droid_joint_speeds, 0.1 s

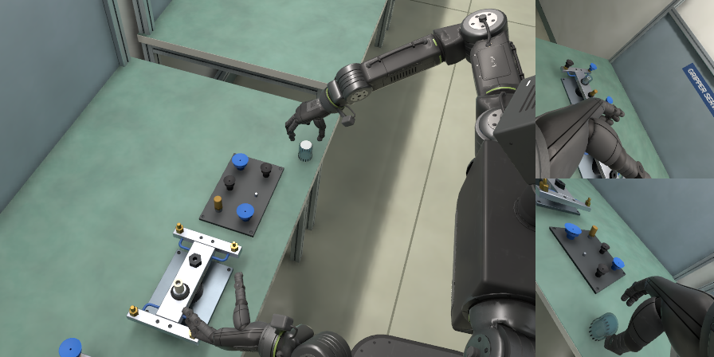R joints 73 89 -96 113 63 -34 28, 452 -399 900, 0 1 -100, 99 15 0, 54, tips 13 6 105, 20 73 105, 6 73 105, -8 34 55, -18 33 50. L joints 20 55 -15 142 28 -63 149, 501 178 1135, 63 -77 -7, -69 -60 41, 81, tips 13 10 103, 18 -89 104, 3 -89 105, -11 -90 102, -24 -88 86. Torso joints 738. Base. Camera 333 535 1942, 14 -59 -79, -97 -24 1

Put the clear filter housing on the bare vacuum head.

[-0.21, -0.13, -0.15, -0.14, -0.38, 0.30, 0.23, 0.32, 0.000, 0.000, 0.000, 0.000, 0.000, 0.000, 0.000, 0.000, 0.000, 0.000, 0.000, 0.000, 0.000, 0.000, 0.000, 0.01, 0.00, -0.01, 0.00, 0.00, 0.00, 0.00, 0.00, 0.000, 0.000, 0.000, 0.000, 0.000, 0.000, 0.000, 0.000, 0.000, 0.000, 0.000, 0.000, 0.000, 0.000, 0.000, 0.000, 0.000, 0.000, 0.00]
